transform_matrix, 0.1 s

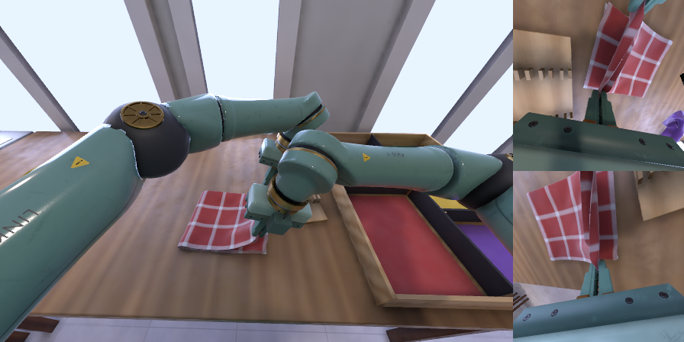R 423 -5 81, 3 34 -94, 1 -94 -34, 4. L 565 -32 81, -6 34 -94, 1 94 34, 2. Base. Head 0 42. Camera 229 0 431, 74 0 -67, 0 -100 0
right matrix: 0.999 0.008 0.031 0.423 -0.003 -0.941 0.339 -0.005 0.032 -0.339 -0.940 0.081; gripper: 0.004
left matrix: -0.998 0.013 -0.061 0.565 -0.009 0.939 0.344 -0.032 0.062 0.344 -0.937 0.081; gripper: 0.002
base: 0.000 0.000 0.000
head: 0.000 0.732

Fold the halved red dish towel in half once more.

right matrix: 1.000 0.008 0.023 0.421 0.000 -0.942 0.335 -0.003 0.025 -0.335 -0.942 0.082; gripper: 0.000
left matrix: -0.999 0.015 -0.050 0.568 -0.003 0.942 0.335 -0.029 0.052 0.335 -0.941 0.083; gripper: 0.000
head: 0.002 0.733
